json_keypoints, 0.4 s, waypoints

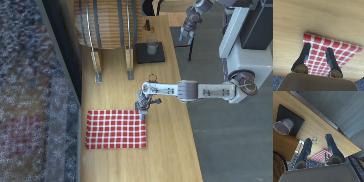R 273 -157 261, 6 9 -99, -88 47 -1, 37. L 483 217 63, 2 0 -100, -10 100 0, 41. Base. Camera 463 888 1391, 4 -52 -85, -100 -8 0
{"right": {"points": [265.7, -167.4, 380.3, 298.0, -170.0, 261.3, 247.8, -143.1, 260.7]}, "left": {"points": [480.1, 216.0, 183.4, 479.7, 246.9, 63.5, 485.5, 186.2, 63.3]}, "base": [0.0, 0.0, 0.000]}

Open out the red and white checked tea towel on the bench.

{"right": {"points": [265.2, -160.0, 384.4, 295.1, -162.0, 264.7, 243.4, -138.0, 265.0]}, "left": {"points": [484.9, 224.8, 180.6, 482.1, 255.6, 60.7, 487.8, 194.9, 60.5]}, "base": [0.1, 0.0, 0.000]}
